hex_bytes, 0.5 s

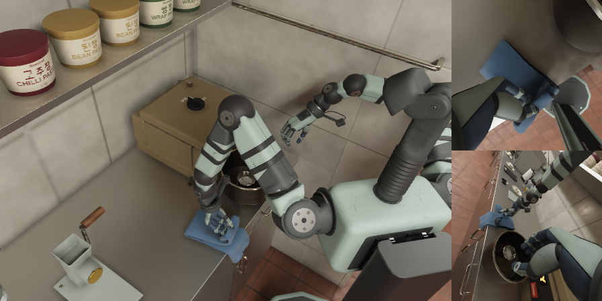R 268 811 870, -9 99 -4, -93 -10 -35, 28, tips 13 19 105, 17 60 105, 3 59 106, -10 60 102. L 58 1011 654, 75 60 -28, 56 -80 -21, 0, tips 13 -30 105, 17 -41 105, 4 -40 106, -11 -38 103. Camera 1086, 3 71 71, 100 -5 0

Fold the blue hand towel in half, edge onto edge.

800800800800800800A668008008008008008008008008008008008008158167F37DE805805DC47ABA229428226488B17F36B78698067637FB
